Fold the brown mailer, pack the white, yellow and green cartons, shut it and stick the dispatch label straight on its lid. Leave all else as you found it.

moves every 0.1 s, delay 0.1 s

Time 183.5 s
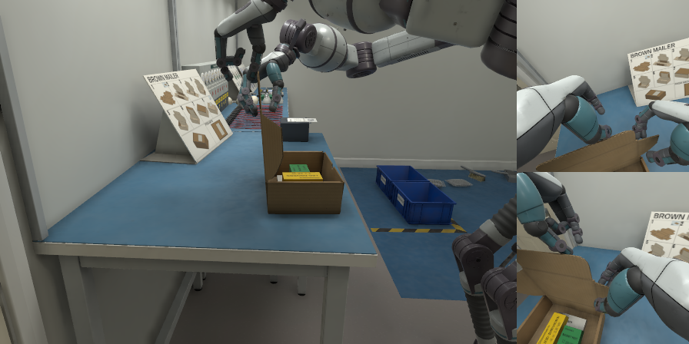C519 R504534485506582443400508501027t522533653i530581655m506581655e600508606 L490511465500596528600500499016t522467653i523416655m508446593e586492364

Rt500503499i500495499m500498499
Rt500501500i500498500m500498500
Rt500504500i500496500m500495500
Rt499503500i500495500m500495500
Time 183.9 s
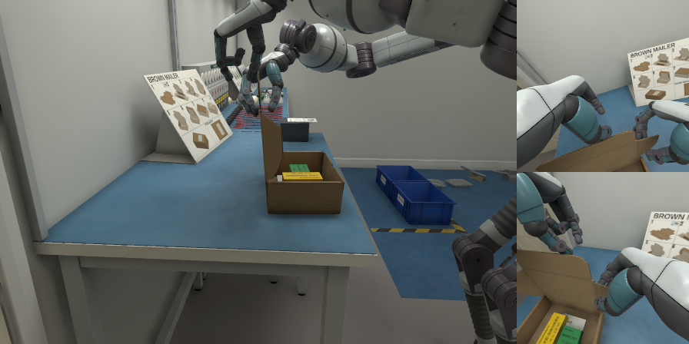C519 R504534485506582443400508501022t522535653i530577655m506578655e600508606 L489511466500596528600500499016t522467653i523416655m508446593e586492364

Rt499504500i500494500m500494500
Rt500504500i500494500m500495500
Rt500504500i500495500m500495500
Rt500504501i500494500m500494500
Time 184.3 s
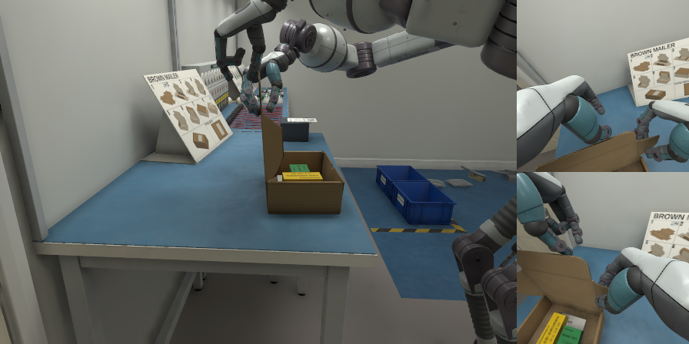C519 R504534485506582443400508501010t521540653i530570655m506571655e600508606 L489511466500596528600500499016t522467653i523416655m508446593e586492364

Rt500504501i500494500m500494500
Rt500505500
Rt500507499m500500499
Rt500503499i500497499m500499499
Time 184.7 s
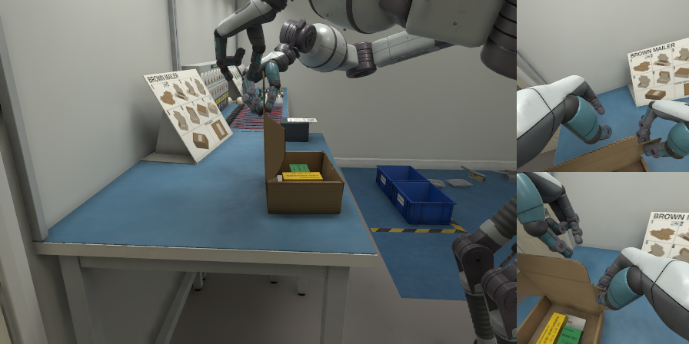C519 R504534485506582443400508501001t521545654i530565655m506566655e600508606 L489511466500596528600500499016t522467653i523416655m508446593e586492364

Rt501508497i499493497m500496498 L502500500t500501500
Rt501514496i499489496m500493498 L510500500
Rt502518494i499487495m500493497 L519499500i500499500
L524498499t500501500
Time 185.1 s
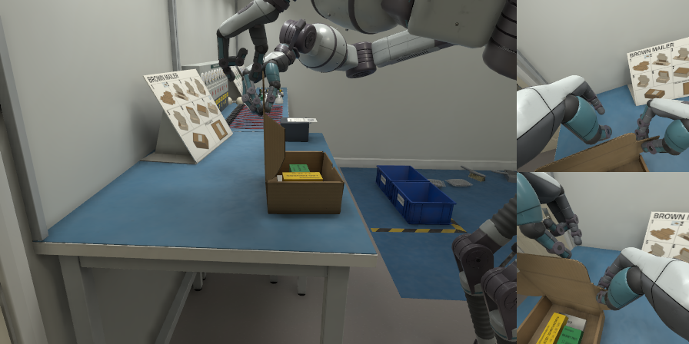C519 R504534485506582442400508501000t521546653i530563655m506565654e600508606 L493511466500596528600500499016t522468653i523416655m508446593e588492363

R501500500t502518494 L525499499t500502500
L523502500500501500500t499507500i499496500e509499488
Re499496501 L522507500500500501500t500505500i500499500e510500488
L519512500500499504500t499510501i499496500
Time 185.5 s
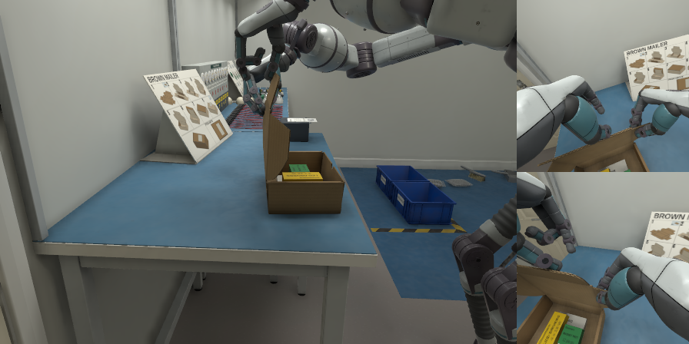C519 R505534485506582443400508501000t521544654i530561654m505565654e600508606 L502511465499596528600501499017t522467653i522413655m508446593e591493358

Rt503520493i500492497 L517516500500498506500t499508501i500499500
L513522500500498507500t498513501i499496500
L509525500500498508500t498517501i499494500
L504529499500498509500t498521500i499491500
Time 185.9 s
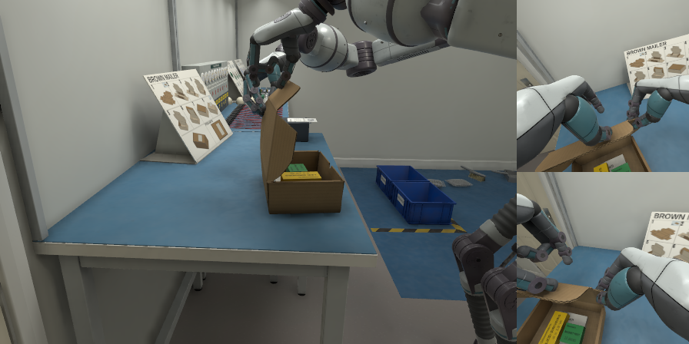C519 R505534485506582443400508501000t520544654i530560654m505565655e600507607 L508517465489595528599511502025t523472653i522409655m508446593e597497353

L500529499500498509500t498520500
L496528500500498509500t497518500
Rt502515496i499495498m501495498 L493525500500498509500t497511499e507514499
Rt501505499i500498499m500498499 L494517500500498506500t498504500
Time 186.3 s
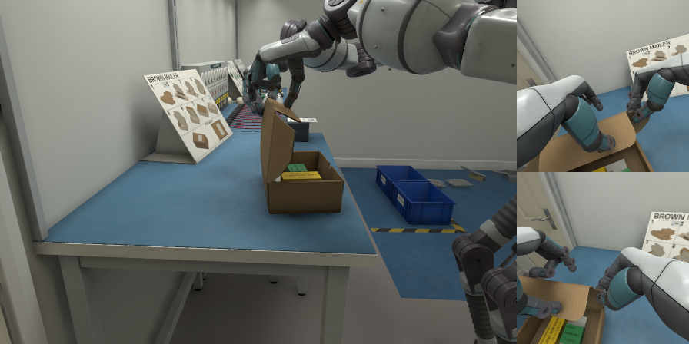C519 R504534485506582442400508501000t521544654i530561654m505565655e600507607 L506527465477594527597522505048t521493653i521403655m508446593e600503352

Rt500499500i500499500m500501500 Lt499498500
Rt500499500i500499500 L498502500t499494501
Rt500499500i500500499m500501500 Lt500492500
Rt500499500i500500499m500501500 Lt500491500
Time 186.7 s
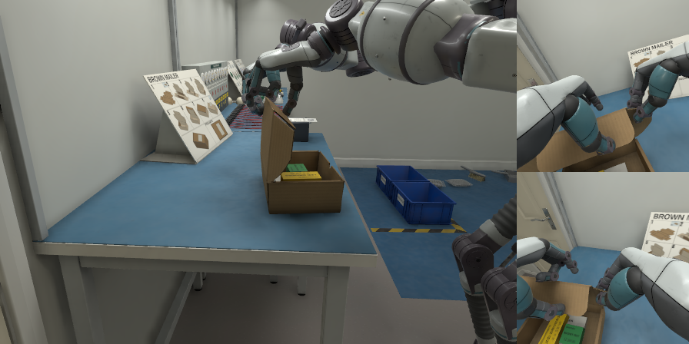C519 R504534485506582442400508502002t521542654i530563655m505567655e600507607 L506529465475593527597524506047t520492653i521403655m508446593e601504352

Rt500496500i500502499m500503500 Lt501490500
Rt500493499i500511499m500508500 Lt501489500
Rt500492500i500519499m500510500 Lt501488500
Rt501492500i500523497m500511500 Lt501490500
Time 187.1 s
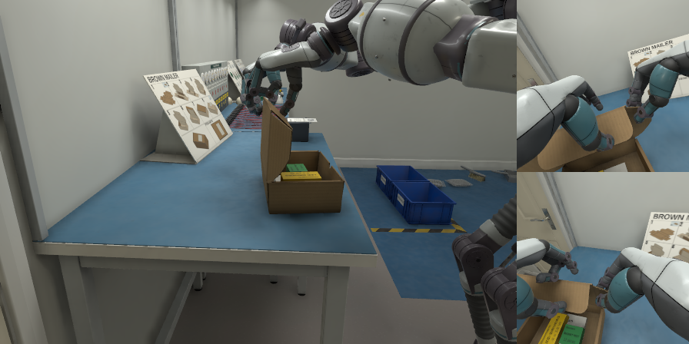C519 R504534485506582443400508502017t521536653i530572655m505574655e600507607 L505529465475593527597524506038t521483653i521403655m508446593e601504352

Rt501494500i499524496m500509500 Lt501493500
Rt501497499i499507500m501506499
Rt500500499i500496502 Lt501499500
Rt500502500m500501500
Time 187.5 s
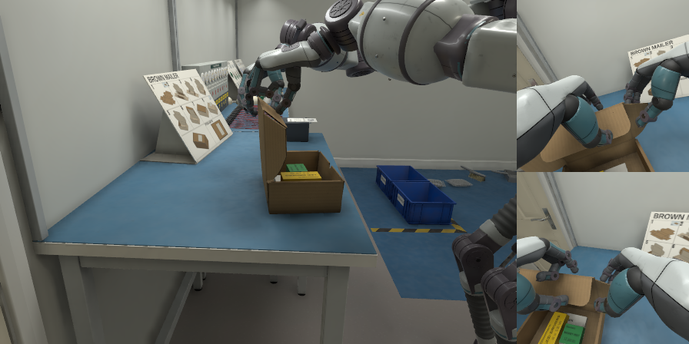C519 R504534485506582443400508501035t522531653i530588654m506584654e600507607 L505529465475593527597524506032t521476653i521403655m508446593e601504352

R501500501t500497500i500500501m500505500 Lt501502500
R506501506500500501500t500494500i500504500m500506500 Lt500503501
R512503511500500503500t500498500i500501500m500502500
R515504514500500504500t500497500i500503500m500502500 Lt499503500
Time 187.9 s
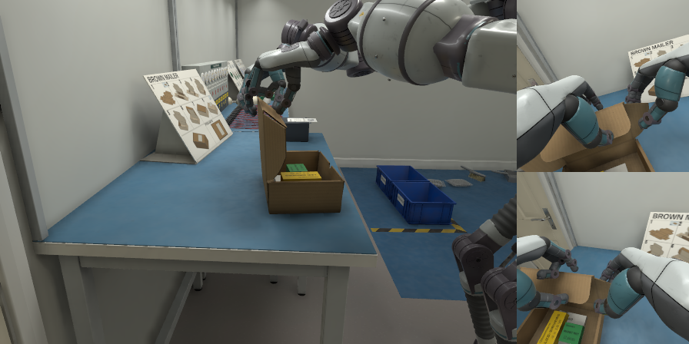C519 R506534487504582443400506501041t521528653i530588654m506589654e602508609 L505529465475593527597524506035t522480654i521403655m508446593e601504352

R516503515500500504500m500502500
R517503514500499504500t500494500i500505500m500506500
R518504513500499503500t500498500i500501500m500502500
R522504510500500502500t500496500i500502500m500504500
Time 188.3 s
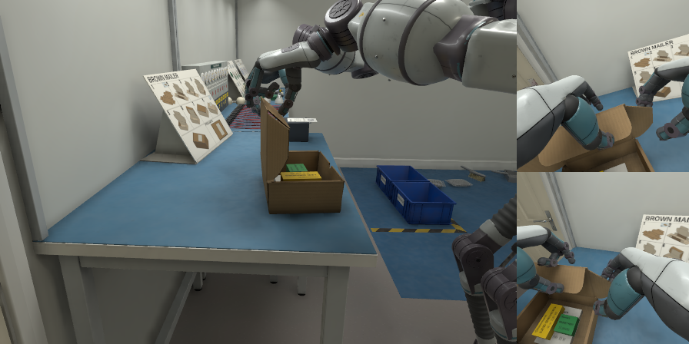C519 R513536493500582443400500501051t521524653i530597655m506594654e609509616 L505529465475593527597524506040t521484653i521403655m508446593e601504352

R526503506i499499499 Lt500496500
R529502501t500494500i499501499m500505500e513500513 Lt500495500
R529501496t500492500i499503499m500506500 Lt500494500
R526501489t500490500i500507500m500508500
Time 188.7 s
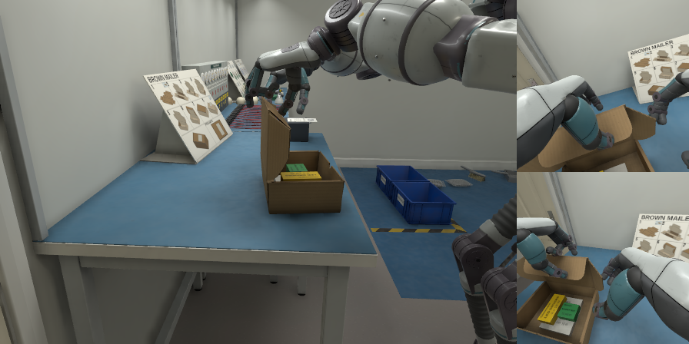C519 R524536494498582443400499502062t521518653i529602654m506599655e615510622 L505529465475593527597524506038t521483653i521403655m508446593e601504352

R522501482t500489500i500509500m500510500 Lt501495500
R516501475t500489500i501511500m500511500
R511501474t500491500i501510500m500508500
R506501482
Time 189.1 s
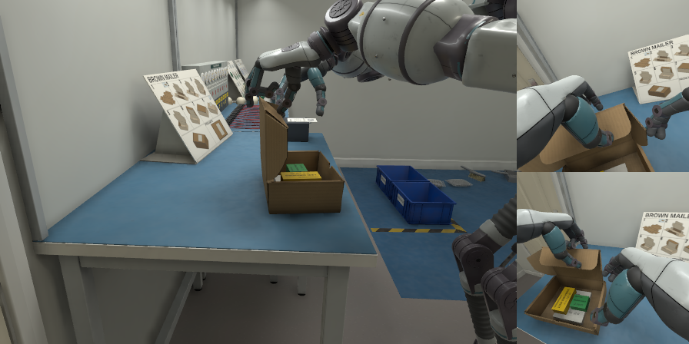C519 R531536486498582443400499502088t521505653i529616654m506611655e613514618 L505529465475593527597524506034t522479653i521403655m508446593e601504352

Rm500502500
Ri501500500
Ri501498500 Lt499501500
Ri501497500
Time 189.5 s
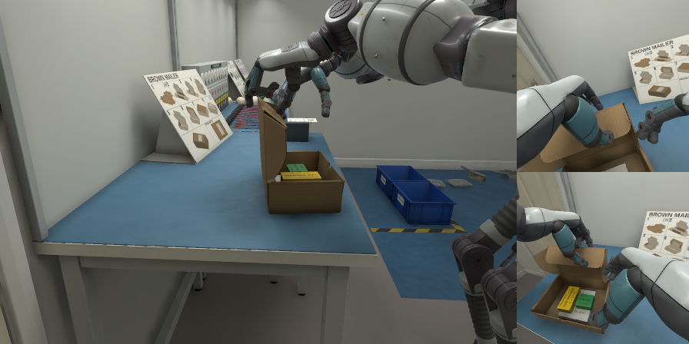C519 R532537484499582443400500502093t521503653i529619654m506613655e612514617 L505529465475593527597524506034t522478653i521403655m508446593e601504352

Ri501496500 Lt499502499
R498500502i501496500 L502490499500501497500i500501499
R496499507i501496500 L507469499500503490500i500501500
R494499512i501496501e504492508 L505451493500504486500t500498500i500502500
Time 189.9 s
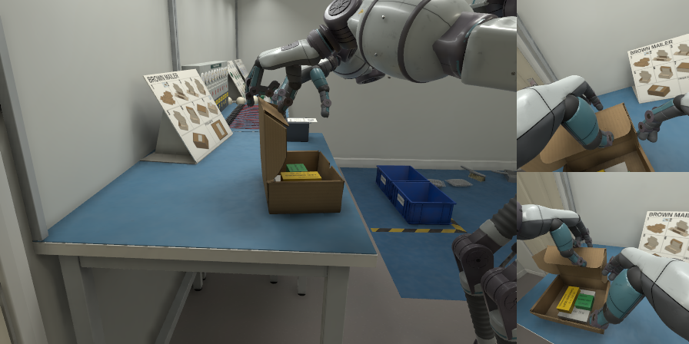C519 R531537485499582443400500502091t521503653i530615654m506613655e612514618 L507524464481594528598519505036t521481653i521404654m508446593e600501352

R494499514 L499446485499504487500t500494500i500505500m500500498
R495499511 L495456472500506492500t501492500i501508499m500501496e504472488
R497499505 L497471458503511498500t500501501i500499500m500500501e524480472
L501484446505515501500
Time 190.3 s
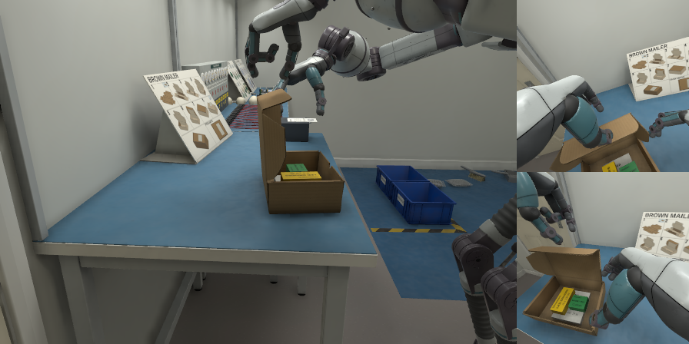C519 R529536490499582443400500501090t521503653i530612655m506613655e614511620 L506507455494596529600507495027t522475653i522409654m509446591e601490347

L506492440506518503500
L507495439507519504500
Ri500501500 L507497439507519504500
L502501445507519505500
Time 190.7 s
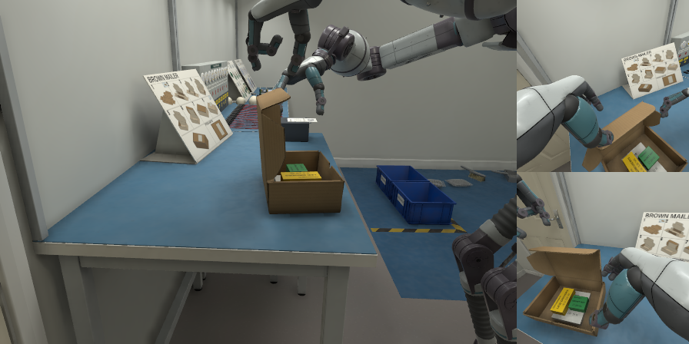C519 R529536489499582443400500502090t521503653i530612655m506613655e614512620 L509504431498593537595513471033t522479654i521405655m509446593e620488332

Ri499501500 L493508454508518506500
L483519466508518507500
L474528475507518507500
L474536485506515507500e487524513
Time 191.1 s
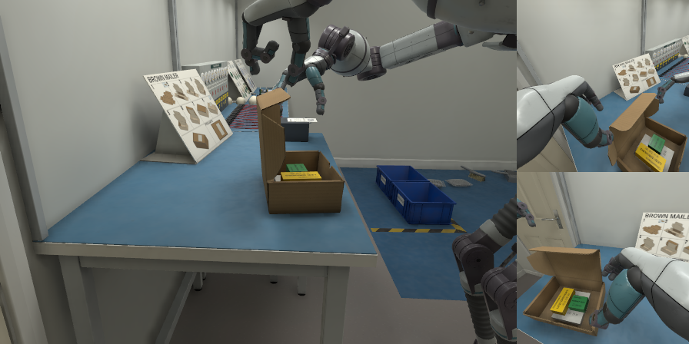C519 R529536489499582443400500502090t521502653i529613655m506613655e614512620 L504510417500589546583526450033t522479654i521405655m509446593e624493331

L481540491504510505500
L490541495502506503500
Ri501500499 L498542499
L501535501
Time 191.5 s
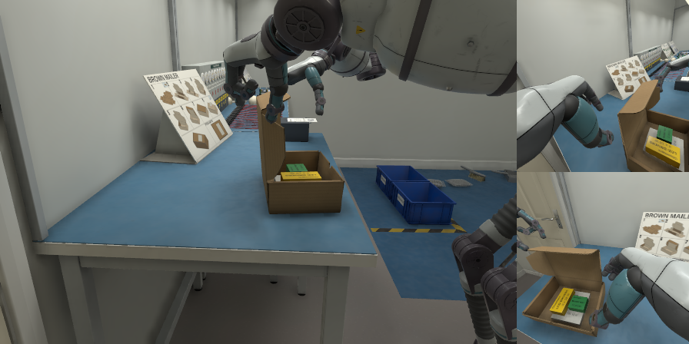C519 R529536490499582443400500502090t521502653i529613655m506613655e614511620 L498526414501587550576532443033t522479654i521404655m509446593e621502335

L501519501
hold
hold
Ri500500501
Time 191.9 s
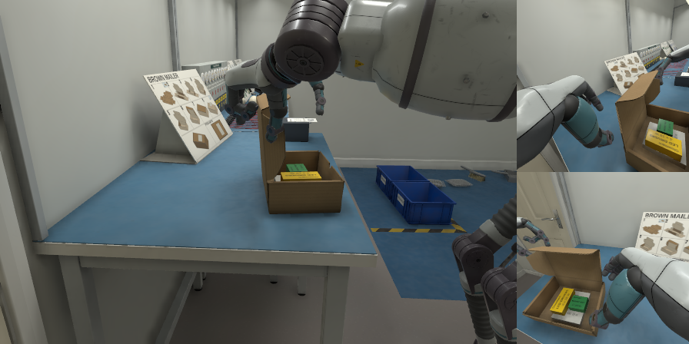C519 R529536490499582443400500502090t521502653i530613654m506613655e614511620 L498531415501587550576532443033t522479654i521404655m509446593e622504335

hold
hold
R496500501500498500500 L508500506500498500500
R492500503500497500500 L516499511500497500500
R489499505500496500500 L521498514500496500500e517489487
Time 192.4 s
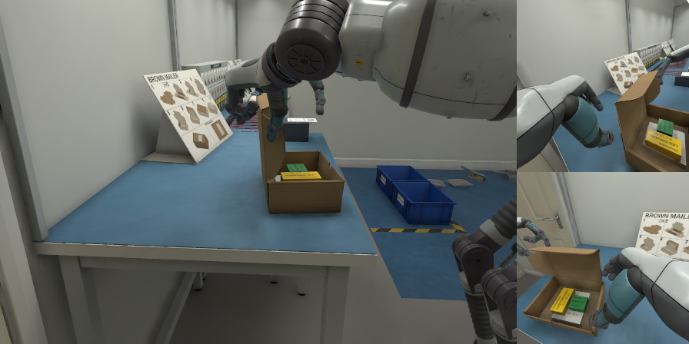C519 R528536490500582443400500500090t521503653i530613655m506613655e614511620 L500531416500587550577532444033t522479654i521404655m509446593e624503333

R491499503500496500500 L520498515501496500500
R496499496 L512499516
R501501488 L505501517
R503501483i501500500 L500501518500500500500t501501500
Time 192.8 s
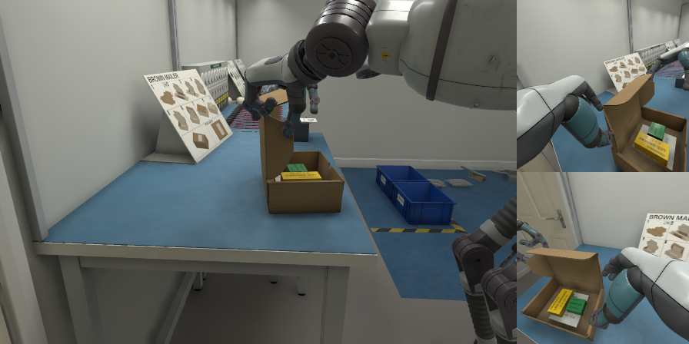C519 R525536490502582443400500496090t521502653i530613655m506613655e612510619 L507530422498587550579532448034t521479654i521404655m509446593e628500331

R504502483 L502502517
R509504488 L509504512
R514507495 L517507507t502499499
R517509500 L522509503t502498499
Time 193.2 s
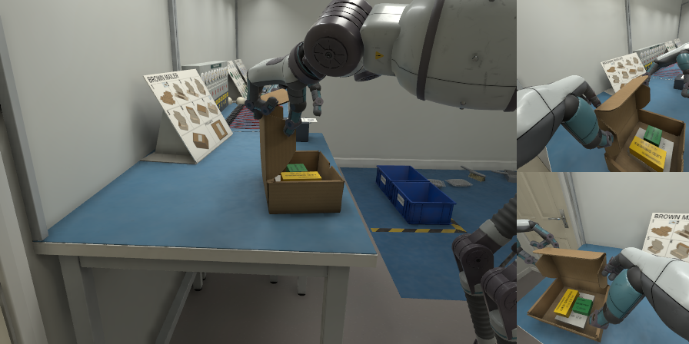C519 R528537484502582443400500496091t521503653i530614655m506613655e611513617 L509532428498587550579532448035t520481653i521404655m509446593e628501330

R517509501e508502507 L522509503
R516510501 L520512503
R515511500 L519514502i500501500
R514513500500499499500 L518515502500500504500t502499501
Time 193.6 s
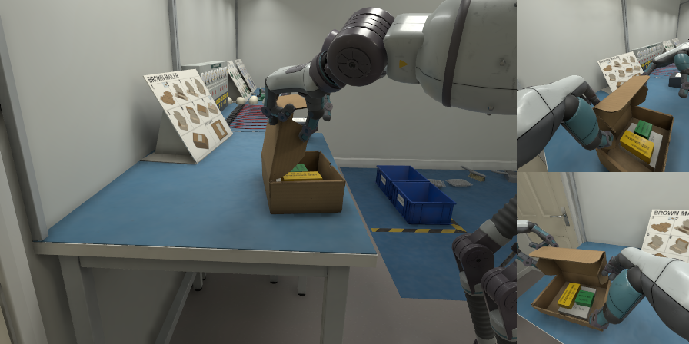C519 R534540485501582443400499496091t521502653i530614655m506613655e615515619 L517536428498587550579532448034t521479652i521404655m509446593e635499327

R513513500 L518514501500500509500
R512514500 L518514502500500513500e521493490
R511514500 L517514501499500516500i500502500
R510515500 L516515501499501517500
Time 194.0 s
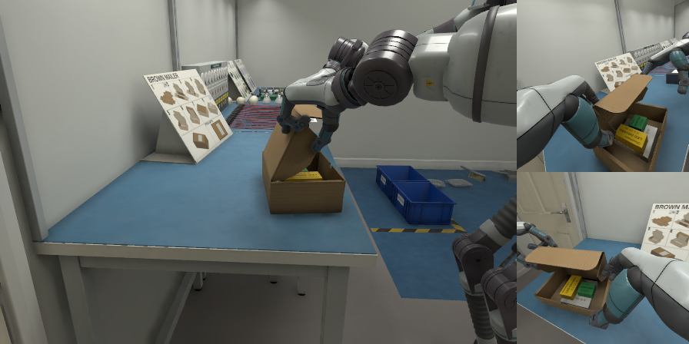C519 R539546485502582443400500496090t521503653i530613655m506613655e618518621 L524541429486586549574542448034t521479653i521403655m509446593e643497323

R509515500 L515515502499501517500i500503500
R508515500 L512515501500500516500t501500500
R506512500 L510513501500500514500e516511499
R505511501 L508512501499500511500t501502500i501501499e514513500
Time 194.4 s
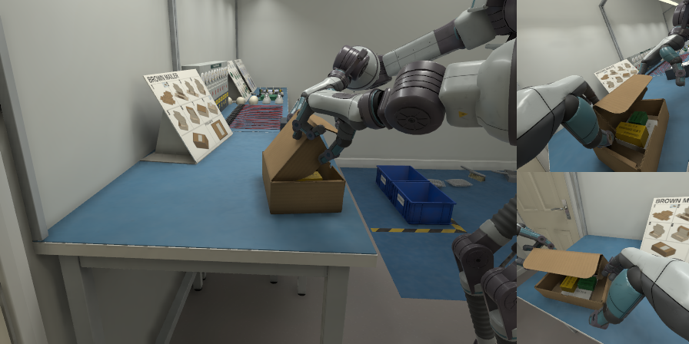C519 R543551485502582443400500496091t521502653i530614655m506613655e621521621 L528546429467581549562558447034t522479653i521404655m509446593e651499321

R502504505 L504506501497501505500e504501499
R501498509 L502503501495502500500e494487498
R499492512 L500498499494502497500t501501500i500501500
R500491513i500499499 L501498499494502495500i500501501
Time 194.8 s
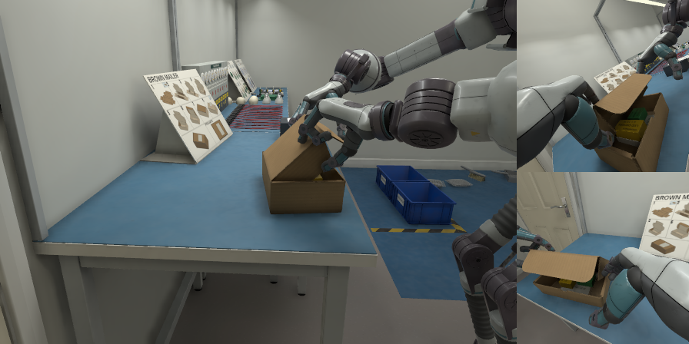C519 R544552487502582443400500496091t521502653i530613655m506613655e623520624 L530547429462581545558559443037t521482653i522403654m509446593e650495320

R501492514501500502500t500503500i500498500m500498500e506489511 L501498499493503494500t501502500i500499501
R504490518504500506500i499499500m500499500 L500497499489504493500
R506489522507501511500t501507501i500497501m500497500 L500496498486504490500t500502500i501499500
R508488525509502514500t500502500m500498500 L500494499486501488500t499502500i501499500
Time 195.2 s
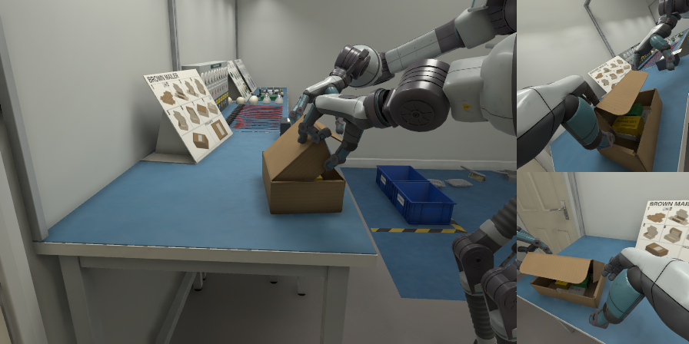C519 R545548494498584446400495496087t521505653i530612655m506612655e627516629 L531547428471588537560546434040t522483653i521400655m509446593e646490321

R510489525510502516500t500504500i500495500m500495500 L501494500488498486500
R510489526511501516500t500503500i500497500m500495500 L501494501489495484500t500503500i501499500
R509490523510501514500t500504500i500497500m500495500 L501494501490493484500t500503500
R505494515506501508500t500503500i500496500m500496500 L501493502491492484500t500503500i501499500
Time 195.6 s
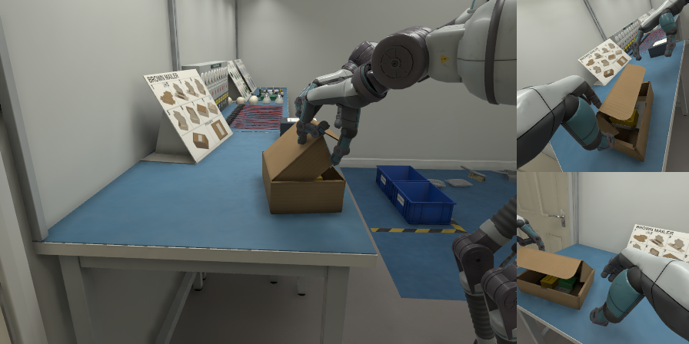C519 R548544505478588458404473496077t521510653i530607655m506607655e636514635 L532545427489597521569523431045t522486653i521396655m509446593e638490323

Rt500504500i500498500m500499500e504496504 L501494502492491484500t500502500
Rt500500499i500500499m500499500 L501494503493489486500t500503500i500500501
R499500499500500500500t500501500i500500499 L502495503495487488500i500500501
Rt500506500i500495500m500497500 L504496504497485490500t500503500i500499500
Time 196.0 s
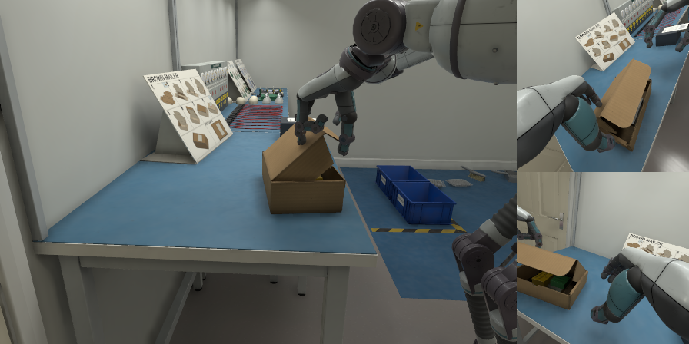C519 R548543508473588461405469496072t521513653i530605654m506604655e637513636 L533542428507599511581501441050t522489653i522393655m509446593e631491327

Rt500500501i500499501m500499500 L504496505498484491500
Rt500499500 L504498506498483492500
Rt500497500i500501500 L503498506498482494500t500498500i500501500
L502500507498482498500t500494500i500505500m500500498
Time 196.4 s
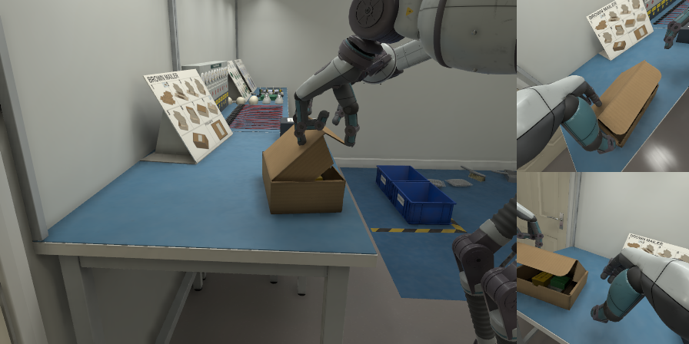C519 R548543508473588461405469496069t521514653i530603655m506603655e637513636 L535541430517598512592489461053t522491653i522390655m509446593e627492329

L502501508498482501500t500493500i500506501m500500496
L502502508498481503500t500494500i500507500e494501503
L502502508499481504500t500496500i500507500m500500496
L502502508499481504500t500497500m500500497
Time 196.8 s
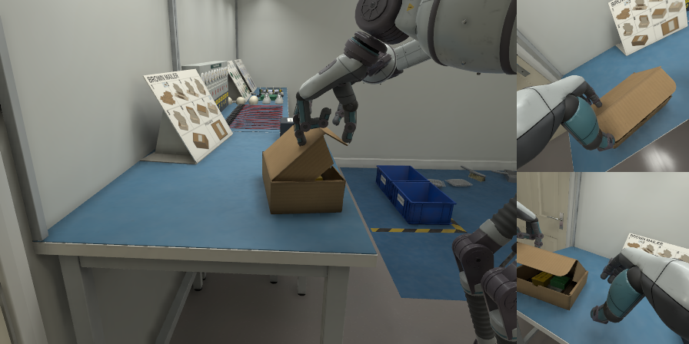C519 R548543508473588461405469496070t521513653i530603655m506603655e637513636 L535541433512598514599490487044t522484653i521394655m509446589e625493330

L502502508499483503500t500496500i501506500m500500497
L501501505499489502500t501496500i501507500m500500497
Lt501496500m500500497
Lm500500497
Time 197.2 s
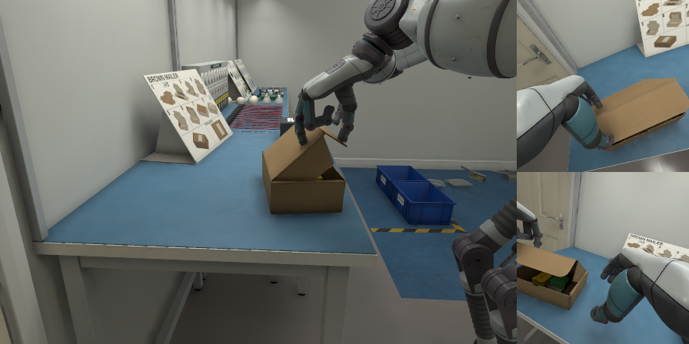C519 R548543508473588461405469496070t521513653i530603655m506603655e637513636 L535541435505599515600494507039t522481653i522397655m509446585e623496332

Lt500498500i500504500m500500499
Lt499500500i500503500m500500501
Rt500499500i499502500m500499499 Lm500500503
Rt500493501i498509501m500482493
Rt500483501i495514501m501460472 Lm500500502
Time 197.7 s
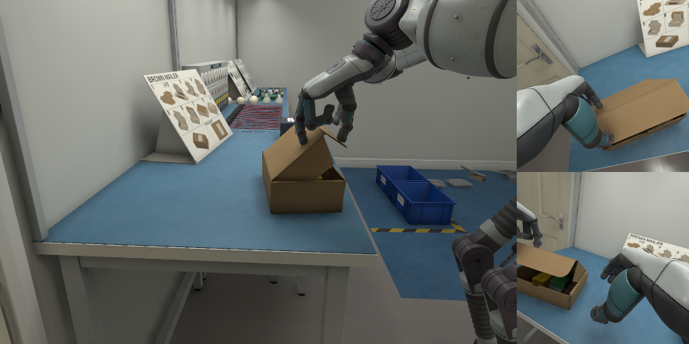C519 R548543508473588461405469496070t521512653i529604655m506602654e637513636 L535541435505599514600494507039t521481653i521397655m509446586e622496332

Rt500479499i493521498m502457451
Ri494513498m502474451 Lm500500501
Rt500490498i497509498
Ri499505499
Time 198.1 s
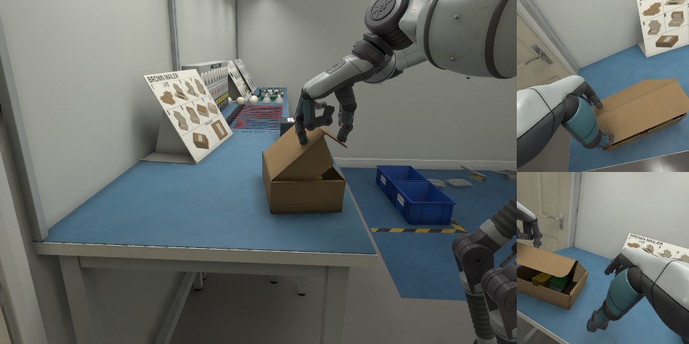C519 R548543508473588461405469496079t521491653i522626654m508555600e637513636 L535541435505599514600494507039t521481653i521397655m509446587e622496332

Rm500500496
Ri500499500
R506502512501501504500t500503501i499497501 L501503500499500504500i500501500
R515505532503504509500t500508502i500497501 L501506501499500512500t500501500i500501500m500500504
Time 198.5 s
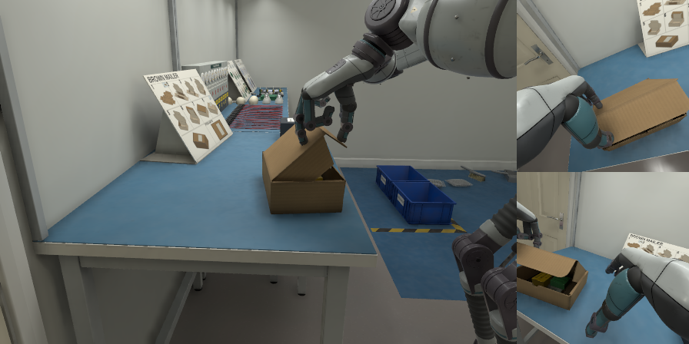C519 R548543508473588461405469496083t521487652i522625654m508555593e638513637 L535541435504599514600495507039t521481653i521397655m509446587e623496332

R523507547505506513500t500513503i500494502m500499497e553492528 L503509501499499518500t500494499i500506500
R525507551505507514500t500504500i500496500m500499500e557487528 L505509501499499520500m500500501
R524508551506507515500t500502499i500496500m500500501e557484525 L505511501500499520500m500500498
R523510551506507515500t500500499i500498499 L504514500500500520500t501496500i501506500
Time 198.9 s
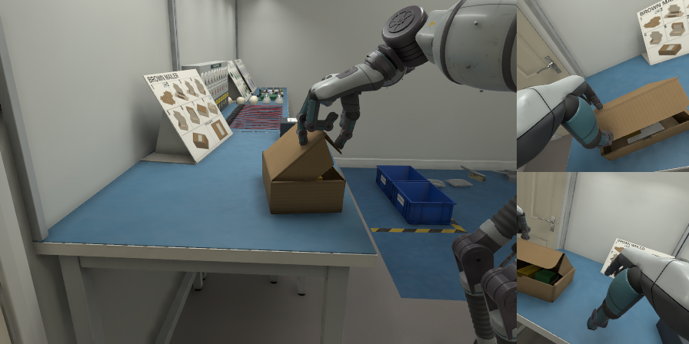C519 R556545526455584470412453501069t521497654i522619655m508554592e661509647 L535544435481597513598518508034t521477653i521400655m509446590e630498329

R522511551506506514500t500505500i500495500 L505516500500500519500t501496500i501506500m500500498
R522510550505506514500t500505500i500496500 L507519500500500518500t501495500
R522510551505507515500t500507500i500494500 L509519501500500512500t500494500i500504500
R522510550506507515500t500508500i500492500 L508519501
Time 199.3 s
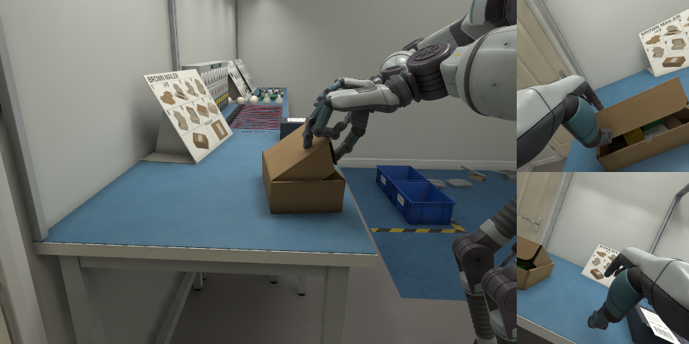C519 R564548547437575481423436504063t521501654i522614655m508554593e681499654 L537550435458590513591541508029t522474653i522405655m509446588e637503327

R521510551506507514500t500510500i500490500 L505514501500500495500t500498500i500502500
R521510551506507514500t500510500i500490500 L503510501500499487500t500501500
R521510551505507515500t500510500i500490500 L502505501500500482500i500501500e486491503
R521510551505507515500t500509500i500496500 L501505500500501480500t500502500i501500500
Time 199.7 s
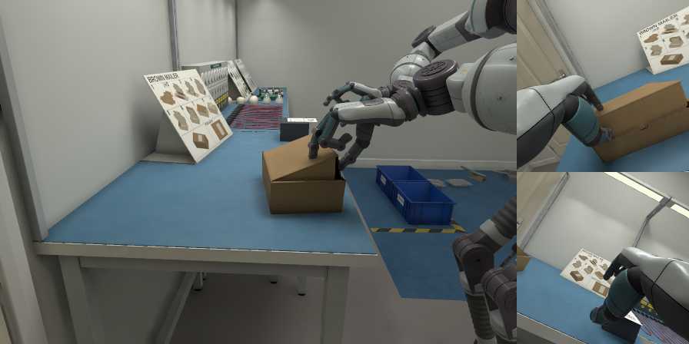C519 R573551568421561493438422505045t521513654i522602655m508554593e692488657 L540555436465593513594534508028t522473653i522405655m509446588e635503328

R520511549505507515500t500509500i500496500 L500505499500502479500
R516511546506507514500t500508500i500495500 L500505499500502479500
R507514538505506511500t500508500i500491500 L499505500501502480500i500501500
R495516528503504507500t500503500i500495500 L498506500501503480500
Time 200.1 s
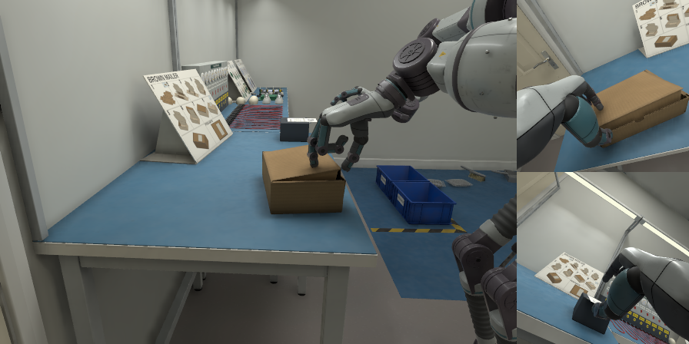C519 R580554588411545504455411504031t521524654i522595655m508554593e695485657 L541557435493599513600507506031t521475653i522402655m509446588e629500330

R483518517501502504500t500503500i500494500 L498505500501502485500i499503500
R474519509t500500499i500498500e489524496 L499502499500501492500i500503500
R477515504t501505499i501493499m500500499e488518497 L499492499
Rt500501500i500497500m501500500e493509498 L497479498t500502500i500502499m500500504
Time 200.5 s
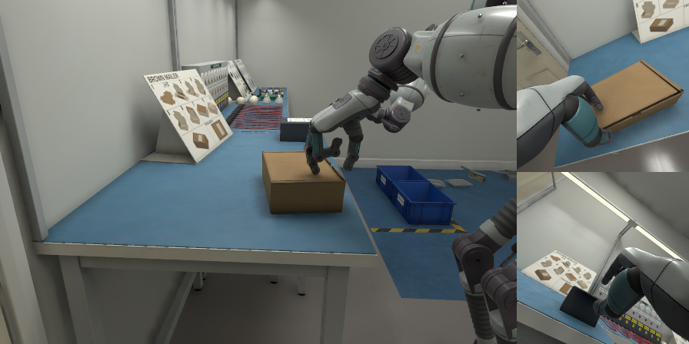C519 R573562594409540507460408503025t521527653i522589655m508554593e692493656 L541558435510599514599490504030t521475653i522404655m509446588e626499331

R498501500i500497499 L492474498500504501500i500503500m500500505
Rt500506499i501492499m500500498 L488479499500511502500t500497500i500503500
Rt500501500i500500501m499500500 L483487500500516504500t500499500i500501500e498491499
Rt500502500i500499500 L480490500499518504500t500498500i500503500m500500501
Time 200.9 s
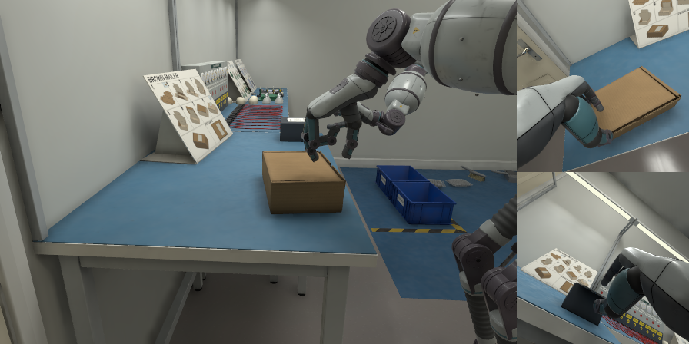C519 R571562594409540507460408503017t522531653i523582654m509554592e691493656 L538549435509599513599491494028t521475653i522407655m509446592e625496331

Rt499498500i499504500 L478491500499518504500t500496500i500504500
Rt500499500 L478490501500519504500i500504500
L478491500500518505500t500496500i501505500
L478490500500518505500t500496500
